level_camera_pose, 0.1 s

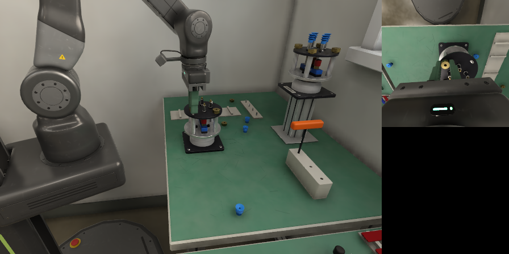R 5 287 603, -1 100 0, -20 -1 98, 21. Base. Camera 1259, 0 51 86, 100 1 0
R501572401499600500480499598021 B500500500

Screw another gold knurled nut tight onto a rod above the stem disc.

R501572401500600500480499598000
